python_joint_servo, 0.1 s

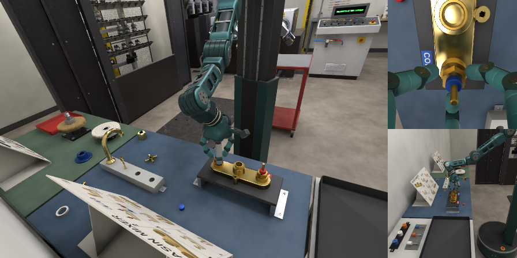R joints -30 48 35 27 -114 44, 473 280 124, 0 0 -100, 98 -18 0, 38, tips 0 -28 152, 24 14 152, -24 14 152. Torso joints 845. Base. Camera 820 645 568, -49 -69 -54, -77 63 -10
arm.servo_j([-0.523, 0.846, 0.609, 0.472, -1.982, 0.774])
arm.gripper.move(0.038)
arm.move_thumb(0.000, -0.028, 0.152)
arm.move_index(0.024, 0.014, 0.152)
arm.move_middle(-0.024, 0.014, 0.152)
torso.move(0.845)
base.move(0.000, 0.000, 0.000)

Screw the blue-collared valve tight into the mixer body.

arm.servo_j([-0.521, 0.854, 0.584, 0.469, -1.966, 0.766])
arm.move_index(0.023, 0.013, 0.152)
arm.move_middle(-0.023, 0.013, 0.152)
